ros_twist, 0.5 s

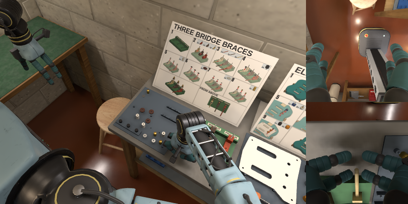R 389 -305 859, 2 0 -100, 1 100 0, 14, tips 19 -15 109, 19 15 110, -19 15 109, -19 -15 109. L 318 250 1047, 0 0 -100, 0 -100 0, 112, tips 19 66 131, 19 -66 131, -19 -66 131, -19 66 131. Base. Camera 93 -344 1553, 51 29 -81, 52 -86 2

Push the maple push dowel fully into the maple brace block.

right_twist: {linear: {x: -0.001, y: 0.001, z: 0.000}, angular: {x: 0.00, y: 0.01, z: 0.00}}
right_gripper: {position: 0.008}
right_thumb: {thumb_x: 0.000, thumb_y: 0.010, thumb_z: 0.000}
right_index: {index_x: 0.000, index_y: -0.010, index_z: 0.000}
right_middle: {middle_x: 0.000, middle_y: -0.009, middle_z: 0.002}
right_ring: {ring_x: 0.000, ring_y: 0.010, ring_z: 0.000}
left_twist: {linear: {x: 0.000, y: 0.000, z: 0.000}, angular: {x: 0.00, y: 0.00, z: 0.00}}
left_gripper: {position: 0.112}
left_thumb: {thumb_x: 0.000, thumb_y: 0.000, thumb_z: 0.000}
left_index: {index_x: 0.000, index_y: 0.000, index_z: 0.000}
left_middle: {middle_x: 0.000, middle_y: 0.000, middle_z: 0.000}
left_ring: {ring_x: 0.000, ring_y: 0.000, ring_z: 0.000}
cmd_vel: {linear: {x: 0.000, y: 0.000}, angular: {z: 0.000}}
